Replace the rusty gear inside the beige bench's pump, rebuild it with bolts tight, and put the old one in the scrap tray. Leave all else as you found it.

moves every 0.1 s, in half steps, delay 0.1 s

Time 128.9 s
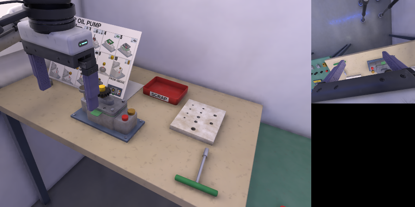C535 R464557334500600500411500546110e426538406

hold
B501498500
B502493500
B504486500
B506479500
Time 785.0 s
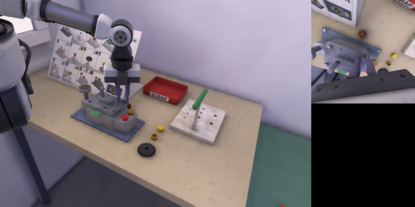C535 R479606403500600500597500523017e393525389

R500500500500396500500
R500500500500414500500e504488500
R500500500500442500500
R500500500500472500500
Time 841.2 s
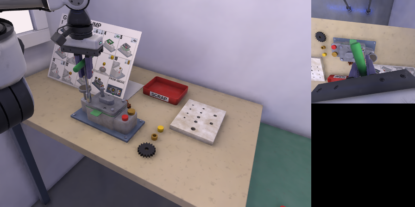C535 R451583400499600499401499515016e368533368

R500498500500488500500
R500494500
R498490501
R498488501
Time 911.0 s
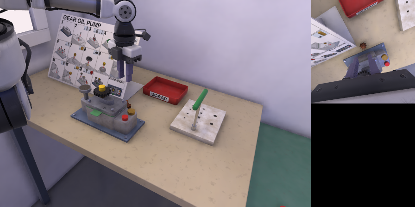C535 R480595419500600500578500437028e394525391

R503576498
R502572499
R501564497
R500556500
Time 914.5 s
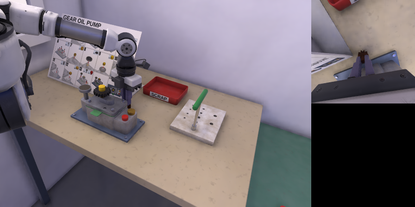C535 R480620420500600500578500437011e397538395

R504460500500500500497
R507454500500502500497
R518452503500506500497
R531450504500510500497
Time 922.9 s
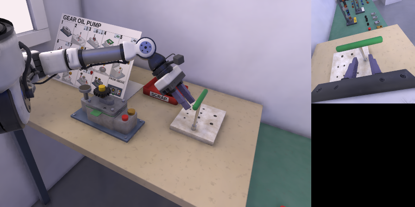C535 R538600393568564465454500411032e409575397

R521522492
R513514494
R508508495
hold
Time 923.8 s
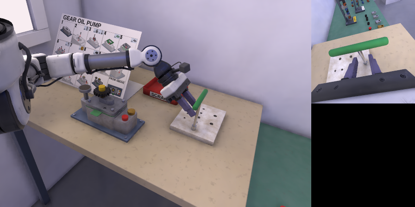C535 R542605391568564465454500411032e413577397

R504504500
hold
hold
R500500500500500500497
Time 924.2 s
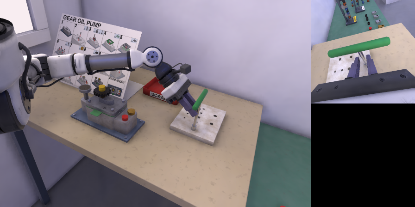C535 R543605391568564465454501411020e414578398

hold
R500500500500500500483
hold
hold
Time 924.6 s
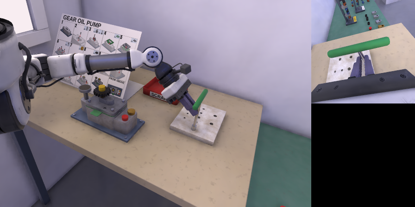C535 R543605391568564465454501411009e414578398

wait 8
R502496499
R503494501
R501488502
R498486501
R498484501
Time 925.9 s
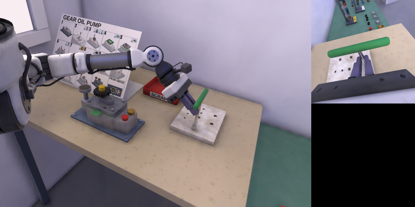C535 R543604391568564465454500411009e414577398

R498486501
R500488500
R500488500
R499486498
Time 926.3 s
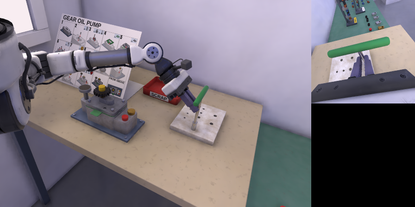C535 R543602391568564465454501411009e414576398

R499488498
hold
hold
hold
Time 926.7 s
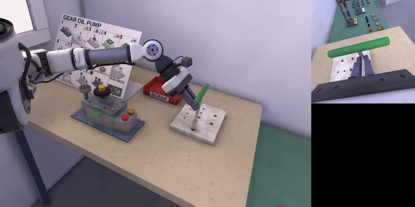C535 R543600391568564465454501411009e414575399

R500496500
R500490500
R500482500
R499476498
R500476493503502501500
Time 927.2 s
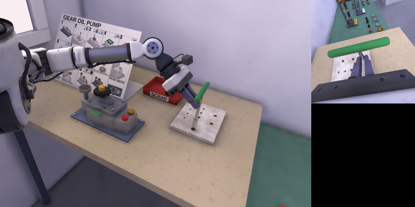C535 R543597391568564465454501411009e414574399

R499482484507506503500
R500492474515510505500
R500498467520514506500
R499504461523518507500
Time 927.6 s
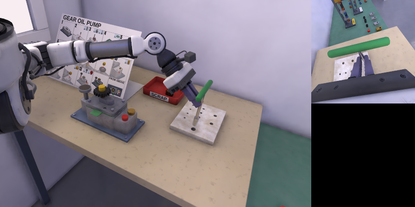C535 R543594387565568467450506414009e415569400

R497506457524520509500
R499506453528520511500
R503504451528520511500
R501502448530522510500
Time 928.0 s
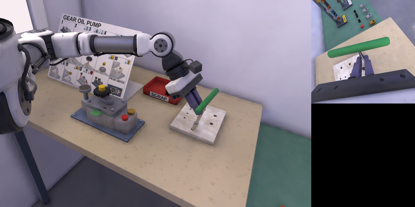C535 R543596378556578472438517424009e420562403

R499502449530522510500
R499504449531522512500
R502504450531522512500
R503504451530522510500
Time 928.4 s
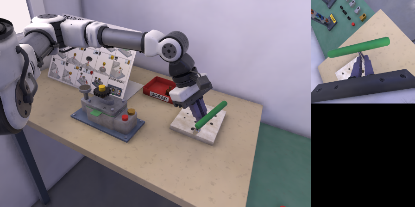C535 R543597368546587482425526439009e429551406

R501502457528522511500
R499506468528522511500
R499512479530522510500
R499516487530522510500
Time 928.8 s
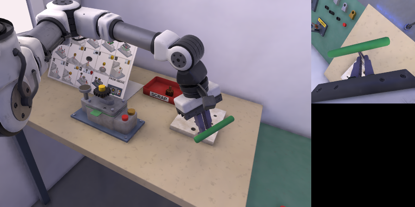C535 R543598360537593494415531458009e441541406

R500518488531520512500
R498518489531520512500
R498516489530522510500e552474489
R498516489530522510500
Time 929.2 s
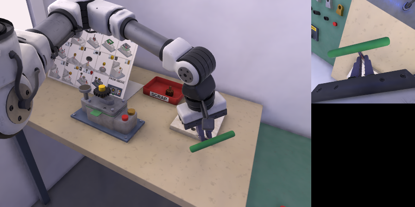C535 R543602358530595510408531478009e452533405

R498516489530522510500
R497516488531522512500
R498516489531522512500
R500516488530522510500
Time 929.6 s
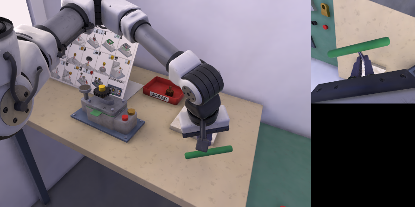C535 R543605355526593525404527499009e463528402

R501516490528522511500
R500514488530520510500
R500514488531520512500
R500514488531522512500
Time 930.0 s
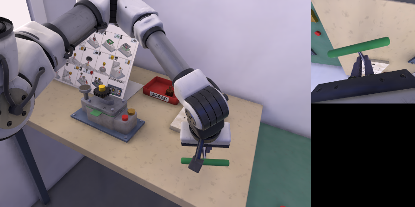C535 R543609353524588541403518519009e475524396

R501516490528522511500
R501516490527520509500
R501520490525518510500
R499528491519514507500
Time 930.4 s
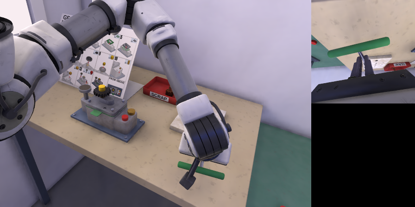C535 R543612351525580555407505535009e487523389

R499536494509508504500
R497540499
R498540501
R500536500500500500500
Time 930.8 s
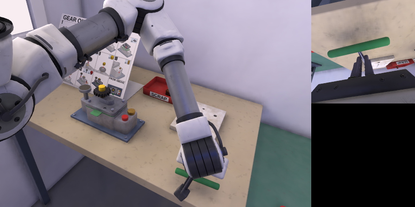C535 R543619351526577559408500540009e494526386

R502528499
R502516499
R501510497
hold
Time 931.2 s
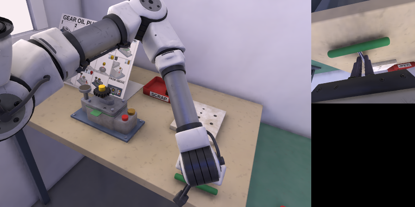C535 R543625350526577559408500540009e496530385

hold
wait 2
R500500500502500499500
R502502499
R502504499
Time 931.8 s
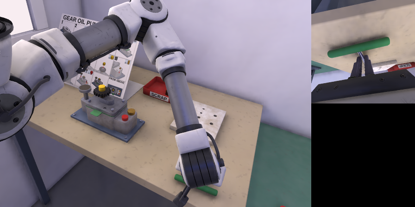C535 R543625350526576559408500540009e496531385

hold
R500502500
R500502500
hold
R500500500
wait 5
R500500500500500500521
hold
hold
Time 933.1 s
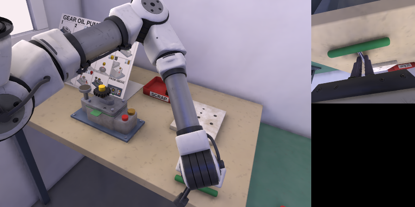C535 R543626350526576559408500540009e497532385

hold
hold
hold
hold
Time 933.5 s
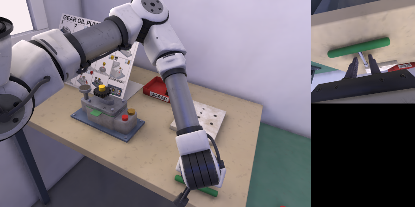C535 R543626350526576559408500540030e497532385

hold
R499496498
R497488495500500500506
R497478495
R496468493500498500513
R494456490
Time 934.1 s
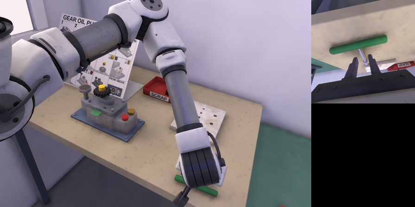C535 R543623349526576559408500540030e497530384

R492444486498500501528
R485434479493500504500
R478430469486502508518
R473428460480502510500e458466516
